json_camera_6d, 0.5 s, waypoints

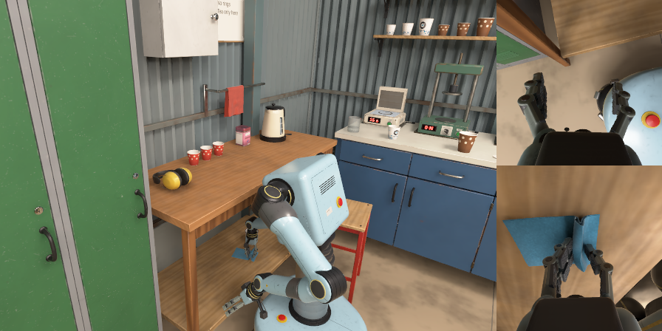R 17 558 2067, -4 93 37, 94 16 -30, 22. L -48 599 1414, -48 65 59, 74 -5 67, 104. Camera 1449, 2 -93 -36
{"right": {"position": [0.017, 0.558, 2.067], "rotation": [0.338, -0.335, 0.880, 0.940, 0.157, -0.301], "gripper": 0.022}, "left": {"position": [-0.048, 0.599, 1.414], "rotation": [-0.465, -0.758, 0.457, 0.742, -0.052, 0.669], "gripper": 0.104}}

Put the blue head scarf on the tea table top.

{"right": {"position": [0.014, 0.549, 2.065], "rotation": [0.342, -0.333, 0.878, 0.939, 0.159, -0.306], "gripper": 0.006}, "left": {"position": [-0.048, 0.599, 1.414], "rotation": [-0.471, -0.756, 0.454, 0.735, -0.053, 0.676], "gripper": 0.104}}
